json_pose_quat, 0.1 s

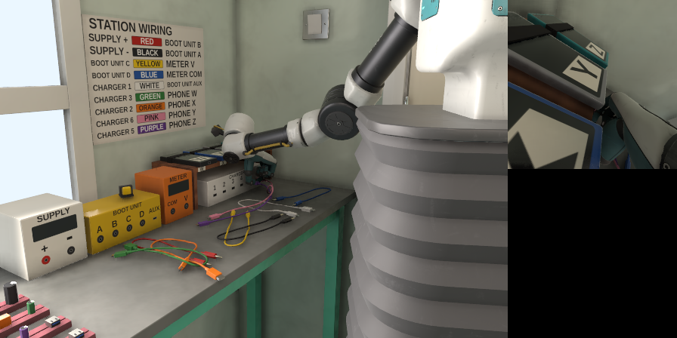R 382 -621 22, 5 -12 -99, -51 -85 7, 4, tips 17 33 106, 18 60 109, 6 45 64, -10 43 57, -22 42 51. Base. Camera 214 604 361, 14 -96 -23, -99 -14 0
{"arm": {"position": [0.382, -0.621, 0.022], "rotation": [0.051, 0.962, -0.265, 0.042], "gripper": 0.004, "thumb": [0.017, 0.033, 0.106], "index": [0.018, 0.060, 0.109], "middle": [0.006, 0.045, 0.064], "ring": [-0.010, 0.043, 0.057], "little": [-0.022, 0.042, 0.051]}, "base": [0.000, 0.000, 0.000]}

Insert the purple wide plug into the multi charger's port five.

{"arm": {"position": [0.383, -0.622, 0.023], "rotation": [0.051, 0.962, -0.264, 0.043], "gripper": 0.000, "thumb": [0.019, 0.044, 0.100], "index": [0.021, 0.046, 0.101], "middle": [0.006, 0.045, 0.065]}}
